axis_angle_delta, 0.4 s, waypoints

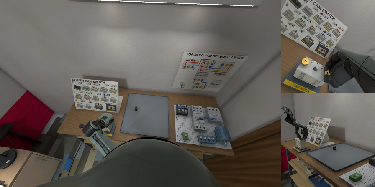R 398 336 109, 0 0 -100, 100 -6 0, 9, tips 18 42 148, 31 70 149, 8 71 150, -14 52 68. Base. Camera 103 15 952, 60 13 -79, 21 -98 0

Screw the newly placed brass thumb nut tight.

position: 0.0 0.0 0.0; rotation: 0.13 0.32 -0.94 0.1; gripper: 0.0; thumb: 0.2 0.7 -0.2; index: -0.1 -0.4 -0.1; middle: 0.0 -0.5 -0.2; ring: 0.0 -0.1 0.0
base: 0.0 0.0 0.0
